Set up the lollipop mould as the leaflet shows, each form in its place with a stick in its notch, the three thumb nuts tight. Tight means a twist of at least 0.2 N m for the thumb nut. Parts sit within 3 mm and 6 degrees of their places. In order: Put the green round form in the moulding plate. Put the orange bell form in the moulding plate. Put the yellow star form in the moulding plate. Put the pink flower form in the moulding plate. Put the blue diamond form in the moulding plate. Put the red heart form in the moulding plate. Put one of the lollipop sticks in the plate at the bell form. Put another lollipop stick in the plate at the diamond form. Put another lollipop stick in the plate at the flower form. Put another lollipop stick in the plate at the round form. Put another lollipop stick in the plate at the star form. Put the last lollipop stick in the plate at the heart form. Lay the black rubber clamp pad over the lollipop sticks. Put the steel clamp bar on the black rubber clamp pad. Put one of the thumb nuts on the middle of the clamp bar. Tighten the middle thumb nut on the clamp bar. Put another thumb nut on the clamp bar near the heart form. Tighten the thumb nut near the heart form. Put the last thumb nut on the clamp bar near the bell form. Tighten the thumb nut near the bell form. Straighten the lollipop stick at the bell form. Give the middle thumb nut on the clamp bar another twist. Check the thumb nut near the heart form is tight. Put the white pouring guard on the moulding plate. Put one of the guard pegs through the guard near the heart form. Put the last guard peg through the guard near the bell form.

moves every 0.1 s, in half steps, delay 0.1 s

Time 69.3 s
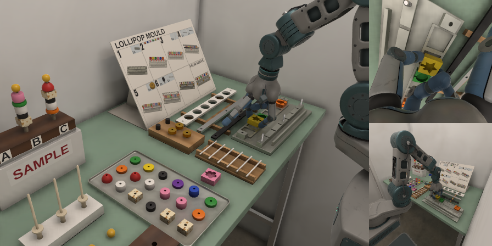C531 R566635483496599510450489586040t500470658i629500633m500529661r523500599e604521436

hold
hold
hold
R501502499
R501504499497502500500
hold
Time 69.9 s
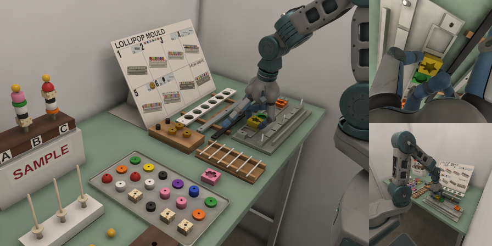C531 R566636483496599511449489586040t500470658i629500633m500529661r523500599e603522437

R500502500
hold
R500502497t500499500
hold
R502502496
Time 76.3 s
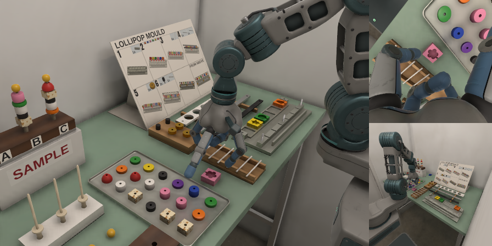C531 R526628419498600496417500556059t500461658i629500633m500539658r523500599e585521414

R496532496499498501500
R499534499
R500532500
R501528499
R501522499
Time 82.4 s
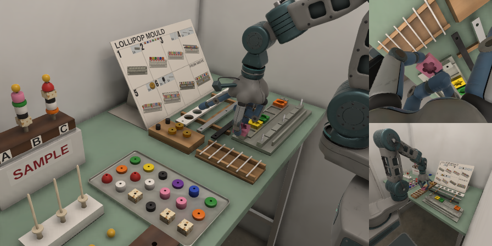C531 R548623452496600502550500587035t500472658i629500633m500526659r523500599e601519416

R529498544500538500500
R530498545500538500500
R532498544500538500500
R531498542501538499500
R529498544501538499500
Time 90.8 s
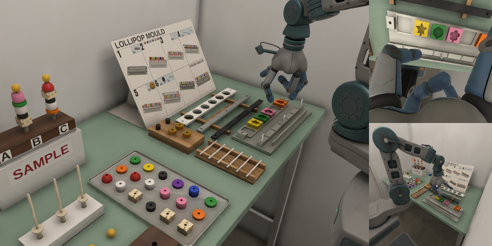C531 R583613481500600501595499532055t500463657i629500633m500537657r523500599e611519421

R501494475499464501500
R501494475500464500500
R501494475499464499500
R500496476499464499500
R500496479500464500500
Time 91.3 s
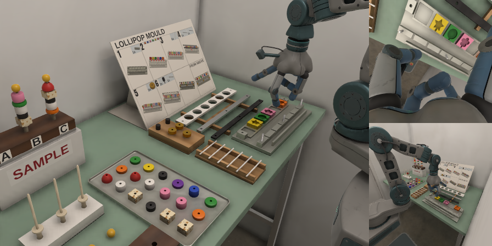C531 R583611473500600501576499565055t500463657i629500633m500537657r523500599e616519415

R501496477499464501500
R503496476497466500500
R501496480499470499500
R501496483500476500500
R501498489500484500500
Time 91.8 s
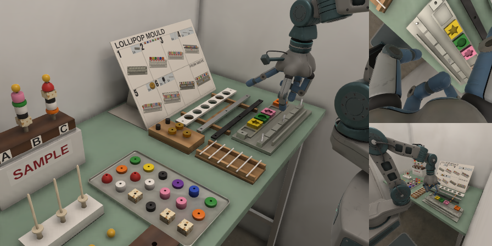C531 R583610468500600500553500585055t500463657i629500633m500537657r523500599e620520411

R502498493500490500500
hold
R499500499
hold
hold
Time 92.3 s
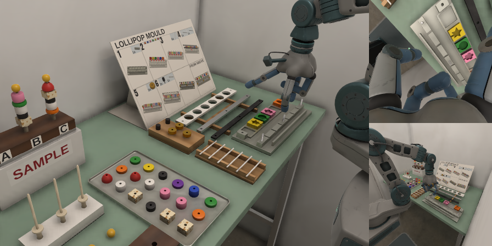C531 R583610467500600500550500587055t500463657i629500633m500537657r523500599e621520410

hold
B500500504
B500500511
B500500520
B500500529
R499500499500498500500 B500500536
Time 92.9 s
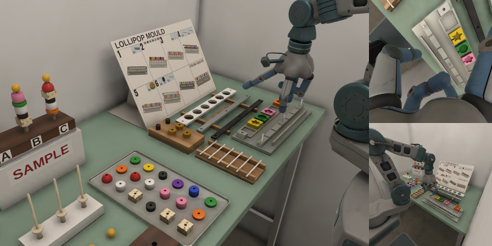C531 R580610464500600500546500589055t500463657i629500633m500537657r523500599e619520409

Re505500506 B500500542
B500500548
B500500555
B500500561
B500500565
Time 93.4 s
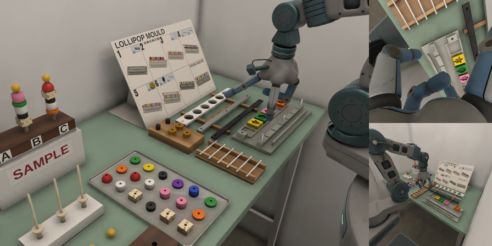C531 R564610450500600500528500596055t500463657i629500633m500537657r523500599e613520404

B500500569
B500500573
R499500499 B500500577
B500500579
B500500580
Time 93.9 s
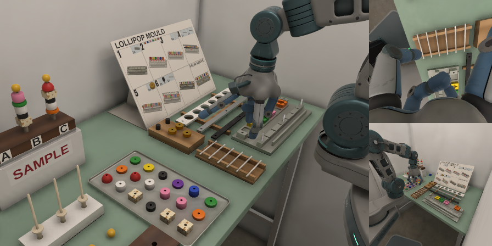C531 R547610428500600500503500600055t500463657i629500633m500537657r523500599e608520397

B500500581
B500500581
B500500580
B500500577
B500500575
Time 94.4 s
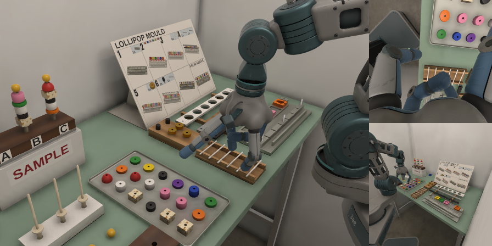C531 R535610392500600500469500595055t500463657i629500633m500537657r523500599e602520382

B500500572
B500500568
B500500562
R501500501 B500500557
B500500551
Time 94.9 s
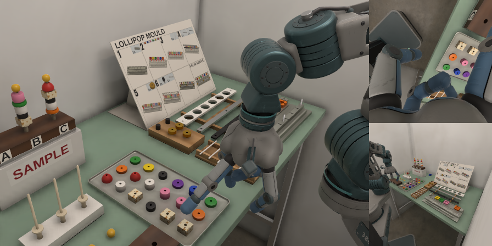C531 R534610363500600500445500584055t500463657i629500633m500537657r523500599e602520371

B500500544
B500500537
B500500530
R499500501 B500500523
B500500515
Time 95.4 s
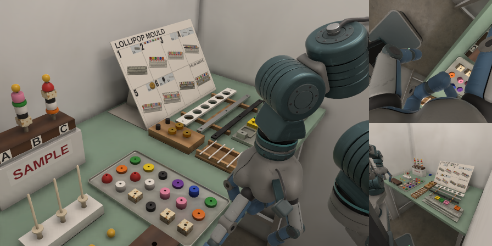C531 R537610348500600500434500575055t500463657i629500633m500537657r523500599e603520366

R500500503 B500500507
B505500501
B517500499
B531500499
B543500499
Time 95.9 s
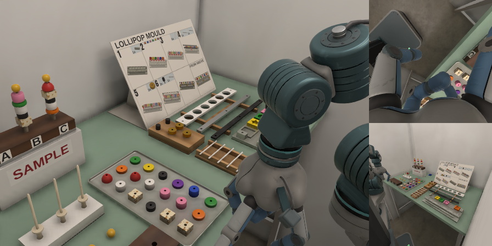C531 R536610344499600500432500573055t500463657i629500633m500537657r523500599e600520363

B551500499
R499500499 B556500499
B556500500
B552500500
B544500500
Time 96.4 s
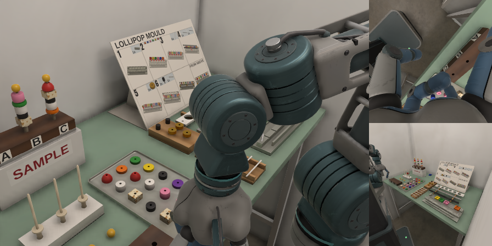C531 R509610327500600500432500573055t500463657i629500633m500537657r523500599e572520345

B532500500
B518500500
B506500498
B501500493
B502500485
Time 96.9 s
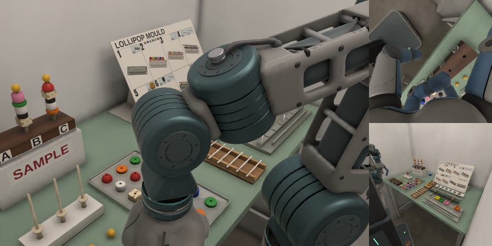C531 R499610321500600500432500574055t500463657i629500633m500537657r523500599e564520340

B503500476
R499500501 B504500468
B506500461
R499500501500502500500 B507500454
B508500448
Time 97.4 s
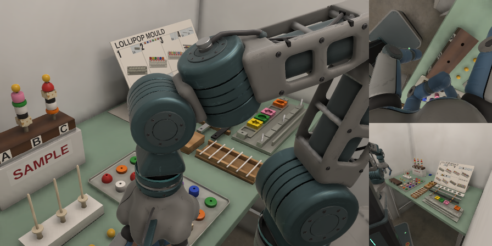C531 R494610332500600500441500581055t500463657i629500633m500537657r523500599e560520344

B509499442
B509499436
B510499432
R501500501 B511499429
B512499425
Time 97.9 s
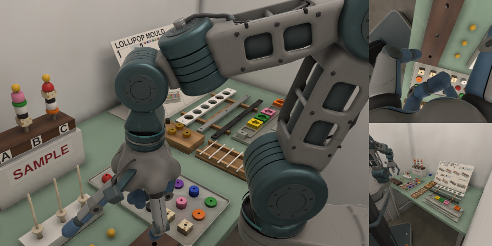C531 R488610357500600500463500593055t500463657i629500633m500537657r523500599e555520353

B512499422
B512499421
B512499420
B512499420
B512499421
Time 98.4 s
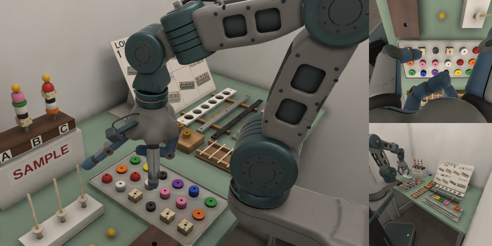C531 R489610386500600500490500600055t500463657i629500633m500537657r523500599e553520363

B512499423
B512499426
B511499429
B510499433
B509499438
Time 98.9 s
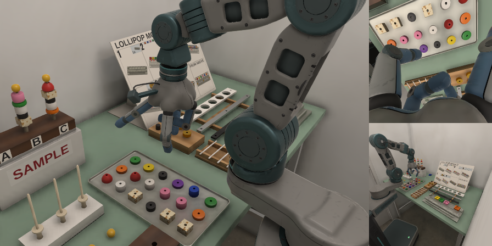C531 R500610419500600500522500597055t500463657i629500633m500537657r523500599e553520377

B508499444
B508499450
B507499456
B506499464
B504499471
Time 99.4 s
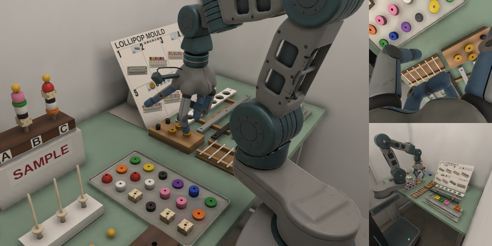C531 R512610436500600500542500591055t500463657i629500633m500537657r523500599e556520384

R499500499 B503499479
B502499486
hold
hold
hold
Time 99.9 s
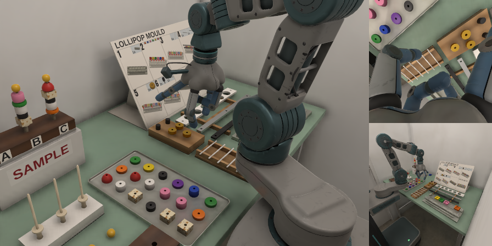C531 R516610441500600500547500588055t500463657i629500633m500537657r523500599e556520386

R497500500500496500500 B500500500
R494500497500490500500
R490502495500484500500
R489502494499478499500
R483502494500470497500
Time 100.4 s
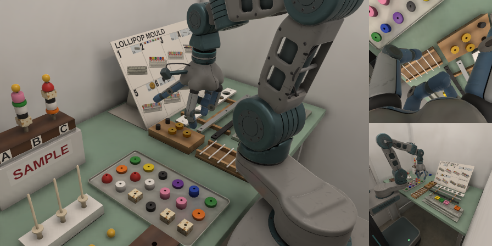C531 R515611440500600500541500591055t500463657i629500633m500537657r523500599e556520386

R482502492500464497500
R479502492501462499500
R478504490500462500500
R478504490499462499500
R478504490500462497500
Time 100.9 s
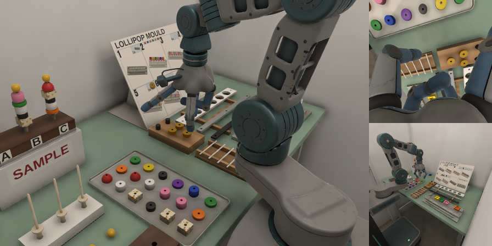C531 R510611438502600501510499600055t500463657i629500633m500537657r523500599e555520389

R478504490500462497500
R478504488499462499500
R478504490499462499500
R479502492501462499500
R478502493501462499500
